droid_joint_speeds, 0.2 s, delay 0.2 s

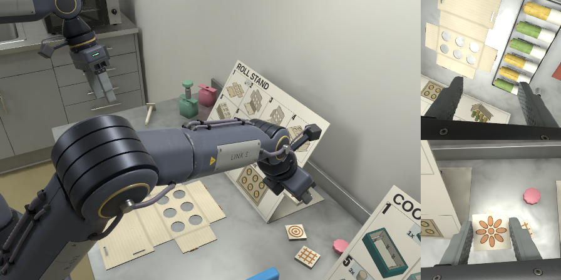R joints 9 28 6 84 -32 36 -163, 630 -304 1053, 55 -2 -84, -10 -99 -4, 43. L joints -15 6 1 92 -7 77 18, 416 151 1175, 11 -26 -96, 0 96 -26, 66. Torso joints 530. Base. Camera 111 -643 1610, 51 63 -58, 78 -63 -1

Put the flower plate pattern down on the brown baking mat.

[-0.02, 0.01, 0.14, -0.17, 0.40, 0.47, 0.24, 0.68, 0.00, -0.01, 0.02, -0.04, 0.13, -0.06, -0.04, 0.40, 0.000, 0.000, 0.000, 0.00]
